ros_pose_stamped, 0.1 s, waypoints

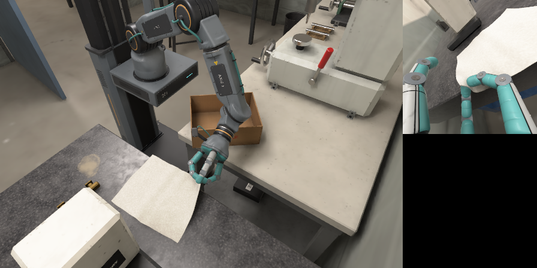R 596 -346 125, 10 -94 -34, -35 29 -89, 42, tips 0 -72 147, 7 -1 131, -6 -5 130. Camera 866 -655 771, -43 53 -73, 80 60 -3
pose: {position: {x: 0.5961, y: -0.3465, z: 0.1250}, orientation: {x: 0.174, y: -0.800, z: 0.572, w: 0.062}}
gripper: {position: 0.0418}
thumb: {thumb_x: 0.0000, thumb_y: -0.0722, thumb_z: 0.1468}
index: {index_x: 0.0066, index_y: -0.0011, index_z: 0.1311}
middle: {middle_x: -0.0062, middle_y: -0.0046, middle_z: 0.1301}

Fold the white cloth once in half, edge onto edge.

pose: {position: {x: 0.5939, y: -0.3479, z: 0.1261}, orientation: {x: 0.152, y: -0.803, z: 0.575, w: 0.044}}
gripper: {position: 0.0421}
thumb: {thumb_x: 0.0000, thumb_y: -0.0721, thumb_z: 0.1469}
index: {index_x: -0.0064, index_y: -0.0034, index_z: 0.1228}
middle: {middle_x: 0.0078, middle_y: -0.0042, middle_z: 0.1219}
